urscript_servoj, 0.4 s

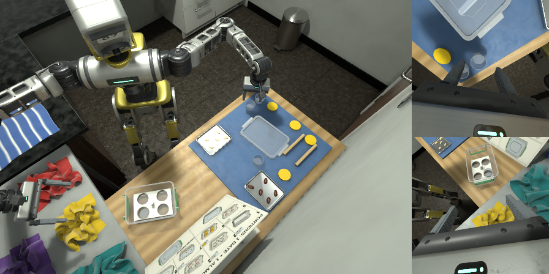R joints 102 54 -102 75 -39 77 -76, 510 -226 199, -1 71 -71, 100 2 0, 110. L joints 97 136 -91 121 -92 96 -31, 123 538 103, 0 0 -100, -27 -96 0, 68. Torso joints 394. Base. Camera 725 230 960, -45 6 -89, 15 99 -1
servoj([1.7809, 0.9495, -1.7724, 1.3087, -0.6873, 1.3434, -1.3332]) # right
rq_move(0) # right
servoj([1.6965, 2.3725, -1.5896, 2.1087, -1.6115, 1.6756, -0.5414]) # left
rq_move(98) # left
set_torso([0.394])
set_base([0.000, 0.000, 0.0000])

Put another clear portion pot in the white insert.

servoj([1.7825, 0.9491, -1.7723, 1.3084, -0.6874, 1.3446, -1.3319]) # right
servoj([1.7053, 2.4109, -1.6832, 2.0958, -1.6707, 1.6044, -0.5916]) # left
set_torso([0.393])
set_base([0.000, 0.000, 0.0005])
